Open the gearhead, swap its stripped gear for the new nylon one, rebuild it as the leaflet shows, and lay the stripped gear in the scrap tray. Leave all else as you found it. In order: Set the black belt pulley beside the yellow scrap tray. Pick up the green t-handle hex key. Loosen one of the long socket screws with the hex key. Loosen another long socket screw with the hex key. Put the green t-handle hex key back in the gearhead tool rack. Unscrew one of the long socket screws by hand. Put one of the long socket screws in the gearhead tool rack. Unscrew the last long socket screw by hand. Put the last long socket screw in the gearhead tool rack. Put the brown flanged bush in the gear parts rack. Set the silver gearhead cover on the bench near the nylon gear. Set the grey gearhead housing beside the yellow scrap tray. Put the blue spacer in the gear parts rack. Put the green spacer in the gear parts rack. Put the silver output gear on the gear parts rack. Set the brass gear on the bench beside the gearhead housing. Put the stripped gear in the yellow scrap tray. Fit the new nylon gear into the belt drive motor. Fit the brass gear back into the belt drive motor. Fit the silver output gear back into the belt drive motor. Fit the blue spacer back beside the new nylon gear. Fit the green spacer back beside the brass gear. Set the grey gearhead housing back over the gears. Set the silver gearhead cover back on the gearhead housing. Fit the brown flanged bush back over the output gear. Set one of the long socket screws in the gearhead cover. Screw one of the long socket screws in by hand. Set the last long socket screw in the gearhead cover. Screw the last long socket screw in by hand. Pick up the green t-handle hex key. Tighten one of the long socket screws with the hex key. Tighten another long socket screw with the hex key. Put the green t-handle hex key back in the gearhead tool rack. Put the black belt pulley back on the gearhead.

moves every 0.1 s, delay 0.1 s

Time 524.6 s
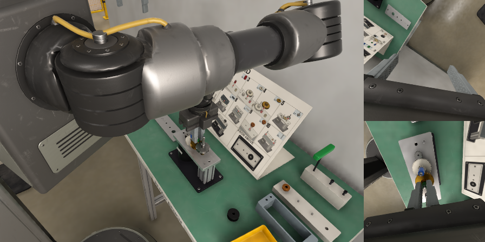C543 R514649384500600500585500553011e561550360 L458579481500600500417500556110e399505466

hold
hold
hold
R500494500
R500488500
R499482500
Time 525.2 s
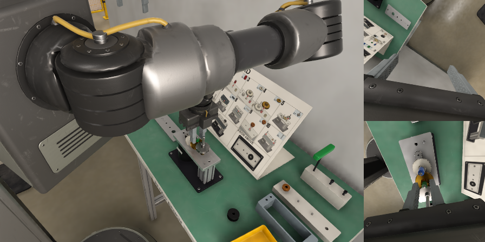C543 R514648384500600500585500553024e561550360 L458579481500600500417500556110e399505466

R499477499
R499471499
R501468498500500500540
R505472494500500500540
R512479489500500500540
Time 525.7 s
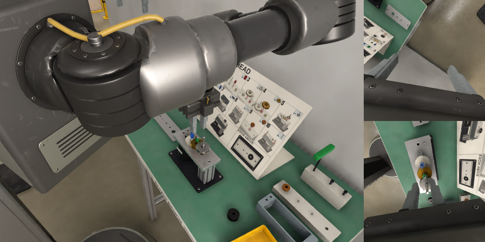C543 R514635384500600501585499553032e561540358 L458579481500600500417500556110e399505466

R521490482499500500533
R528498476e517496462
R534504470e520501451
R539505465e520504441
R541506462e517506436
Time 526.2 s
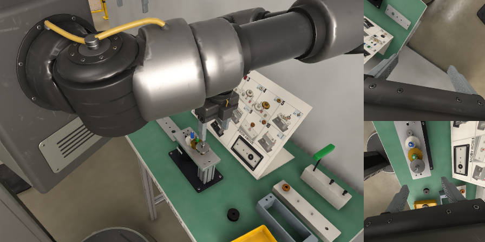C543 R526632373500600500585500553072e568536342 L458579481500600500417500556110e399505466

R541506462e513505434
R541506463
R541505465
R541506464
R541505463
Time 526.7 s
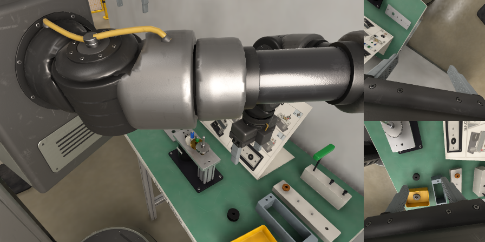C543 R547635354500600500585500553072e574539310 L458579481500600500417500556110e399505467

R541504463
R543504463
R541509465
R538516467
R530527473
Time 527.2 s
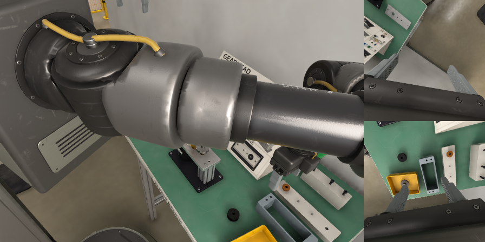C543 R567638336500600500585500553072e569543283 L458579481500600500417500556110e399505467

R522536480
R513543488
R506546496e503516511
R501545499
R500543499
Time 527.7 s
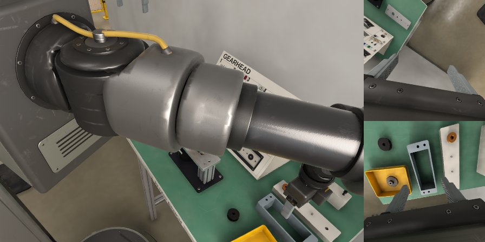C543 R575658328500600499585501553072e568549280 L458579481500600500417500556110e399505467

R499533500501501499500
R498524501
R498514501
R499508501
R499505500
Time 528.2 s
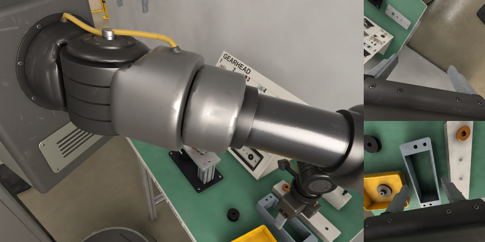C543 R575671329500600500585500552072e570556287 L458579481500600500417500556110e399505466

R499505500
hold
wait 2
R500500501
R500502501
R500504500
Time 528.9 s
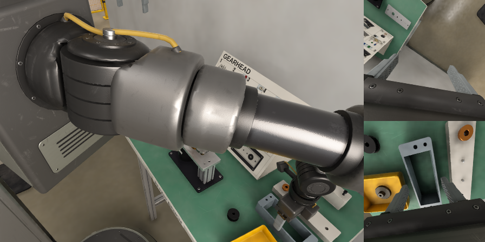C543 R575673329501600500585499552072e570557288 L458579481500600500417500556110e399505466

R500506499
R500506499
R500506500
R500506500
R500506500500500501500
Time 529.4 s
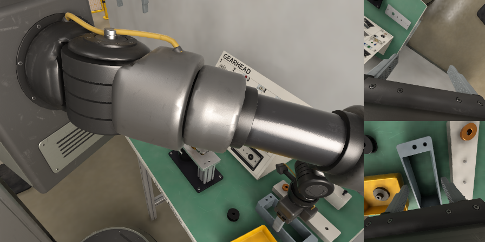C543 R575675329500600500585500552072e570558289 L458579481500600500417500556110e399505466

R500506500
R500505501
R500505500
R500505500
R500505500
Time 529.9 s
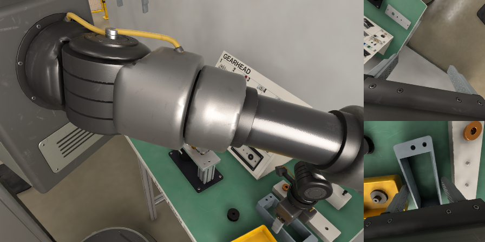C543 R575678329500600500585500552072e570560291 L458579481500600500417500556110e399505466

R499504500
R499503499
hold
hold
R500500501500500500491
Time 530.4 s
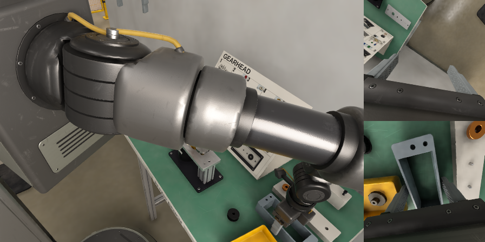C543 R575680329499600500585500552072e570561292 L458579481500600500417500556110e399505466

hold
R501500501
hold
hold
hold
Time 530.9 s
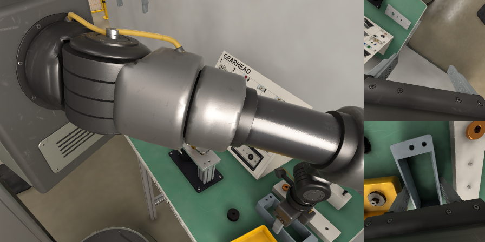C543 R575680329499600500585500552063e570561292 L458579481500600500417500556110e399505466

R500500500500500500460
R500500500500500500460
R499500500500500500460
R500499500500500500490
R500499500500500500490
R500499500500500499490
hold
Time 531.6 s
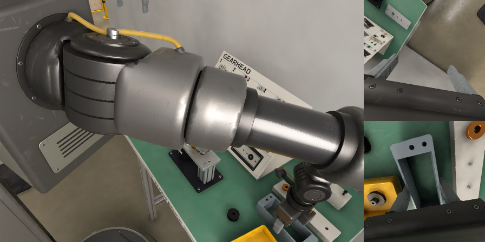C543 R575680329499600500585500552060e570561292 L458579481500600500417500556110e399505466

hold
R499500500500500500500
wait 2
R500495500
R500490501
R500484501
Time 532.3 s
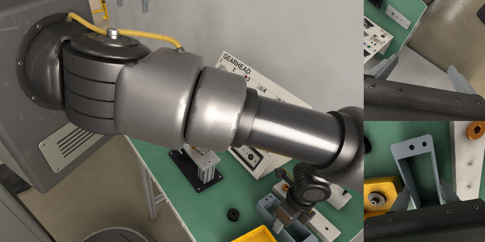C543 R575679329500600500585500552060e570561292 L458579481500600500417500556110e399505466

R500479500
R500467500
R500457501
R501451500
R501450499
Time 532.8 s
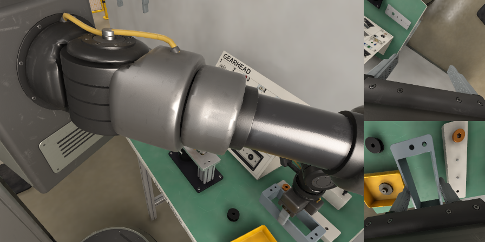C543 R575665329500600500585500552060e569555285 L458579481500600500417500556110e399505466

R501450499
R500451500
R496451502
R491453506
R483459514
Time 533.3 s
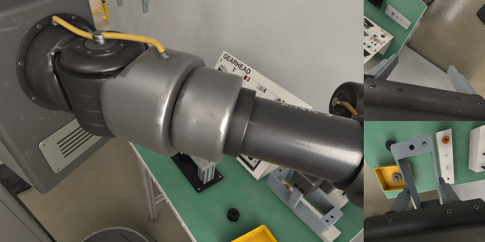C543 R575641329500600500585500552060e566548275 L458579481500600500417500556110e399505466

R476466522
R469477530
R464488535e512489537 Le499500500
R462495535e512486544
R461496534e511484547
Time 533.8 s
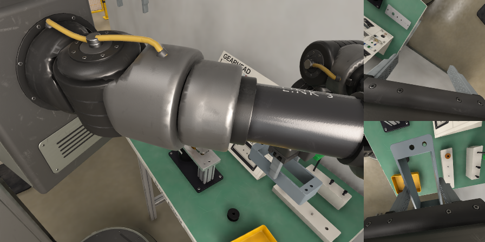C543 R561629342500600500585500552060e569544283 L458579481500600500417500556110e399505466

R462497532e508485550
R462498532e506488552
R462498532e503491555
R462497532e500493556
R462497532e496494558
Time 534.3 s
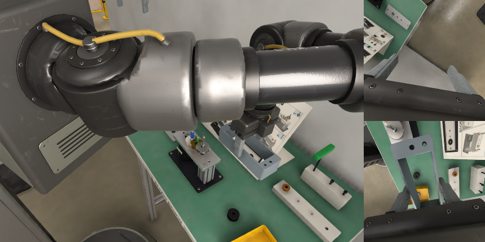C543 R543628358500600500585500552060e573537309 L458579481500600500417500556110e399505466

R461497533e493495559
R462497533e489496559
R462497532e485496558
R463497533e480494557
R464498532e476487555
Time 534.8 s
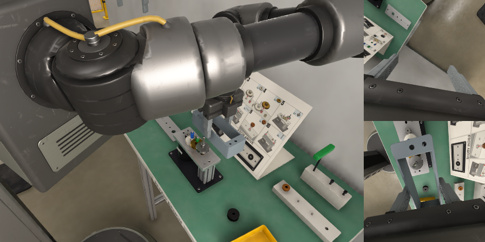C543 R524628375500600500585500552060e569535339 L458579481500600500417500556110e399505467

R470499527e478487545
R477500520e483494532
R487507511e490505518
R495513504e496511509
R499515500e498513505
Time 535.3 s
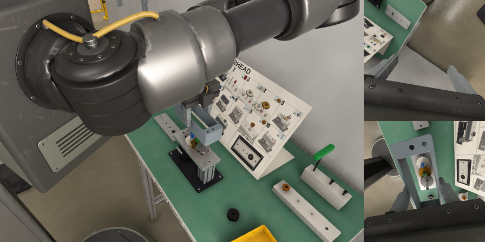C543 R513630386500600500585500552060e560533359 L458579481500600500417500556110e399505466

R500515500e500512503
R499517500
R499515501
R499513501
R500511500
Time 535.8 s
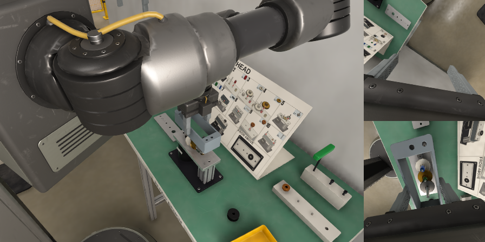C543 R513638386500600500585500552060e560540361 L458579481500600500417500556110e399505467

R500508500
R500505499e501510499
R499503499
R499503499
hold
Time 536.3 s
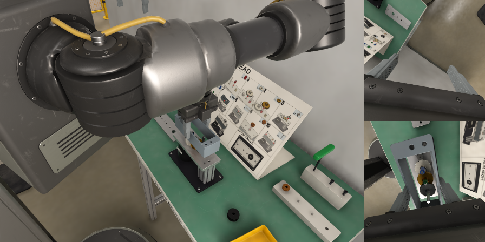C543 R513642386500600500585500552060e560545361 L458579481500600500417500556110e399505466

R500500500
R500499500
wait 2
R499499500
R499501500
R500503500
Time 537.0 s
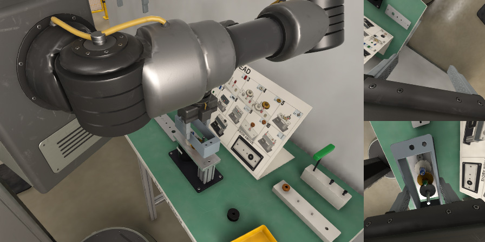C543 R513643386500600500585500552060e560546361 L458579481500600500417500556110e399505466

R500503499500499500500
R500503499
R500504500
R500504500
R499504500
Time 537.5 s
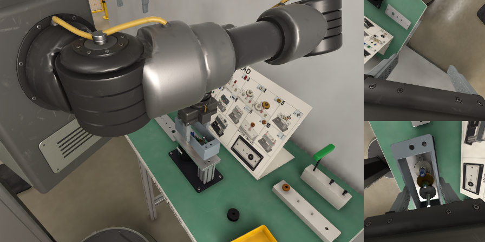C543 R513645386500600500585500553060e560548361 L458579481500600500417500556110e399505466

R499504500
R500504500
R500504500
R500503500
R500504500
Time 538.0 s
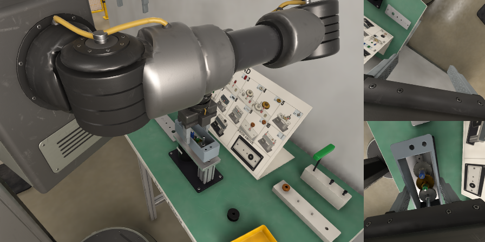C543 R513648386500600500585500553060e560550361 L458579481500600500417500556110e399505466

R500504500
R500504499
R499503499
R500502499
hold
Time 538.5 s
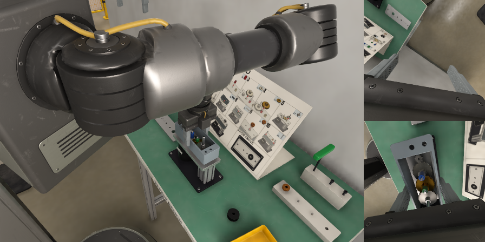C543 R513651386500600500585500553060e560552361 L458579481500600500417500556110e399505466

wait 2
R499499500
hold
R499500500
R500501500
hold
R500500500500501499500
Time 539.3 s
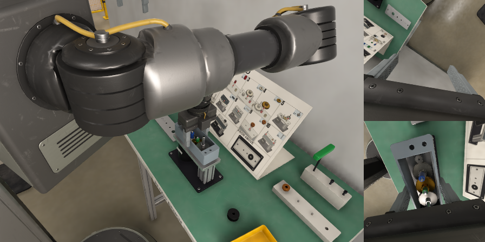C543 R513652386500600500585500553060e560553361 L458579481500600500417500556110e399505466

R499500500
R499501499500500500500
R499501499
R499502500
R500502500
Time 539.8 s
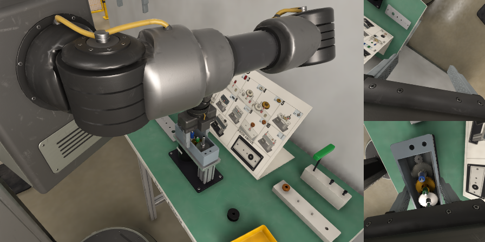C543 R513652386500600500585500553060e560554361 L458579481500600500417500556110e399505466

hold
R499501500
R499501500
R499503500
hold
R500499500
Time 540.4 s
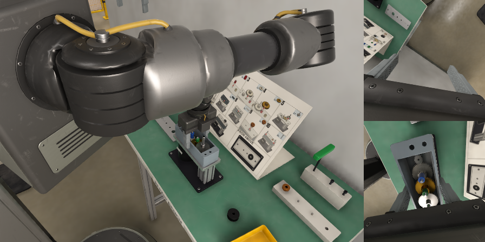C543 R513653386500600500585500552060e560554361 L458579481500600500417500556110e399505466

hold
hold
hold
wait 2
R499500500500500500515
R499500500500500500512
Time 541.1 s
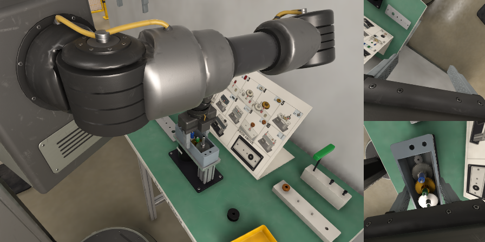C543 R513653386500600500585500553060e560554361 L458579481500600500417500556110e399505466

hold
hold
hold
hold
R501494500
R501488500
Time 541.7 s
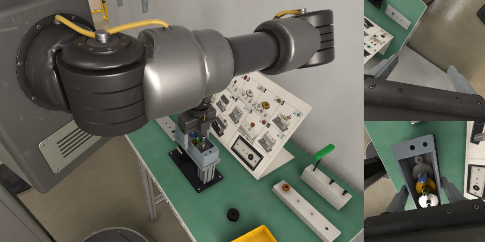C543 R513653386500600500585500553072e560554361 L458579481500600500417500556110e399505466

R501482500
R500479499
R500474500
R500472502
R497474507
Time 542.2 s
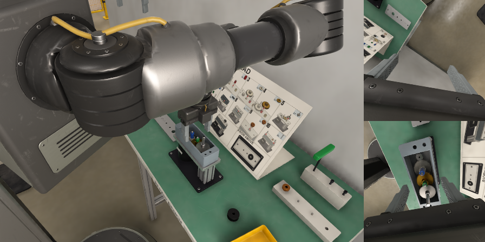C543 R513643386500600500585500553072e560548360 L458579481500600500417500556110e399505466

R493480514
R488489524
R484497532
R480502539e475499533
R477503545
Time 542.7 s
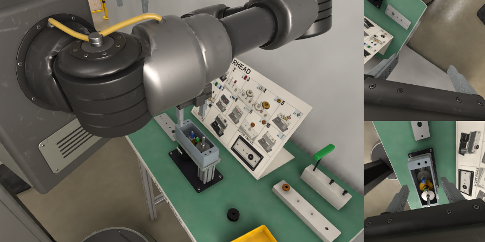C543 R508636396500600500585500553072e556541367 L458579481500600500417500556110e399505466

R474503549
R472504550
R472505551
R474509550
R477518546
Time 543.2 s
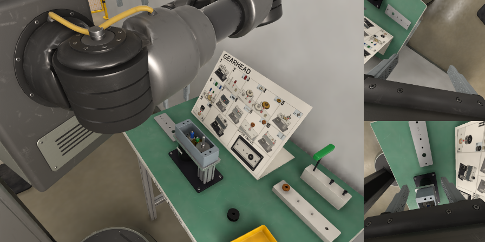C543 R495639421500600499585500553072e539543385 L458579481500600500417500556110e399504467

R480528539
R486540526
R492548516
R498549507
R500546502
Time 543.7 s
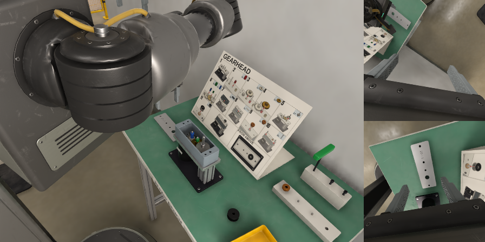C543 R488656436500600499585501553072e523555395 L458579481500600500417500556110e399504467

R501544500
R501542501
R502534500
R502525499
R501514499
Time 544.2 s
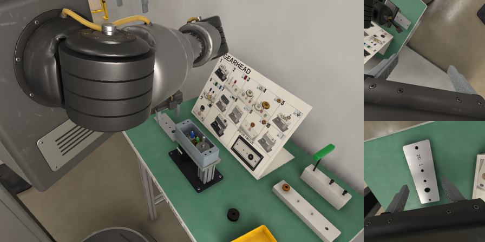C543 R488676437500600500585500553072e516570395 L458579481500600500417500556110e399504467

R501509499
R501505499
R501505499
R500503499
hold
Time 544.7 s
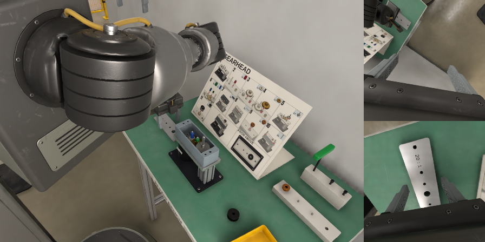C543 R489680436500600500585500553072e515573395 L458579481500600500417500556110e399504467

hold
hold
R500501500
R500503500
R500505500
R500506500
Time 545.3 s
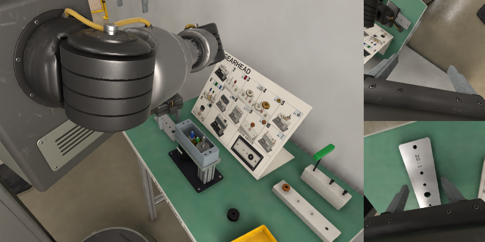C543 R488681436500600500585500553072e514574395 L458579481500600500417500556110e399504467

R500506500
R500506499
R500505499
R500505500
R500504500
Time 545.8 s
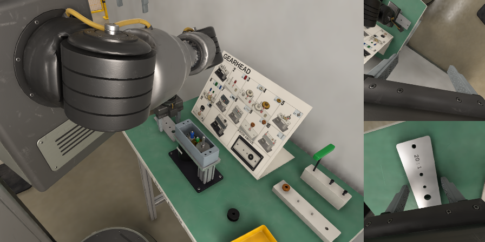C543 R488684436500600500585500553072e513576394 L458579481500600500417500556110e399504467

R500503499
hold
R500500500
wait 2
R500500500500500499460
R500500500500500499460
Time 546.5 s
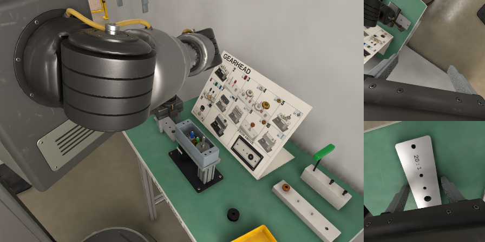C543 R488685436500600500585500553072e512577394 L458579481500600500417500556110e399504467

R500500500500500500460
R500500500500500500460
R500500500500500500490
R500500499500500500490
R500500499500500500490
hold
R500500500
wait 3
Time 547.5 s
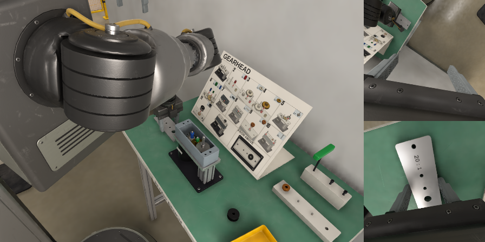C543 R488685436501600500585499553060e512577394 L458579481500600500417500556110e399504467

R500495500
R500490500
R500484500
R499480500
R499470500
R500460501
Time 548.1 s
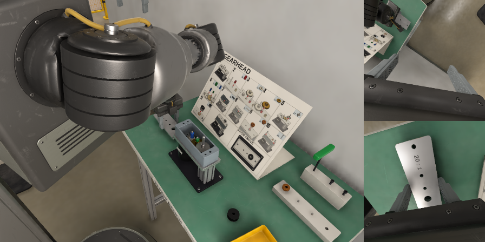C543 R488680436501600500585499553060e515573395 L458579481500600500417500556110e399504467

R501453501
R500452500
R500451499
R499452499
R500453498
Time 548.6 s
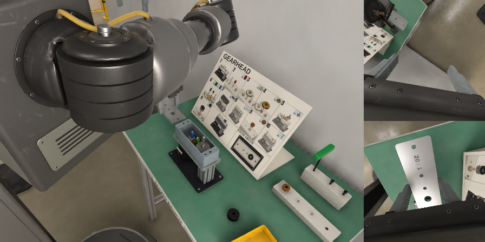C543 R488658436501600500585499553060e522558395 L458579481500600500417500556110e399504467

R501454497
R503457492
R506461485e514464491
R511473475e519469487
R516483466
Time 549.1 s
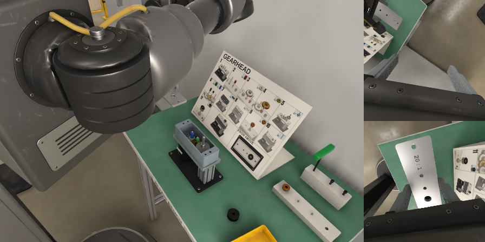C543 R489636433501600500585499553060e528542393 L458579481500600500417500556110e399505467

R520491461
R522497459
R523499458
R522500457
R521499457
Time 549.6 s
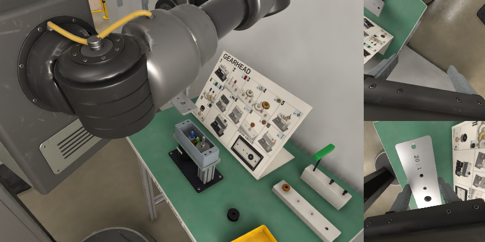C543 R499631414501600501585499553060e542537382 L458579481500600500417500556110e399505466

R521498457
R521498457e527496468
R521500458e525497468
R518501465e520499472
R513502473e516502477
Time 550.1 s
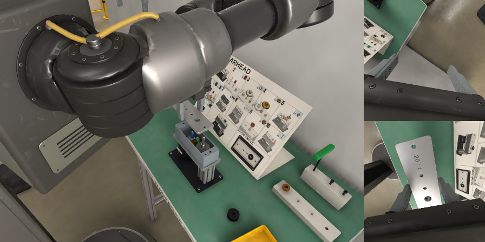C543 R509631393501600500585499553060e556536366 L458579481500600500417500556110e399505466

R508506484e510505486
R504510492e505508494
R501512498
R499512500
R500510501
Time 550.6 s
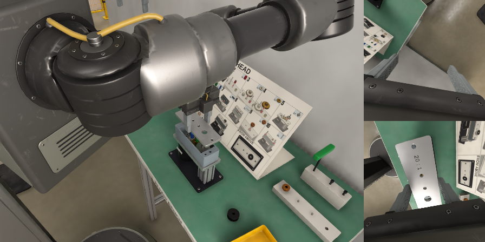C543 R513635385501600500585500553060e561539360 L458579481500600500417500556110e399505466

R500509500
R500509500
R500509500
R499507500
R499505501
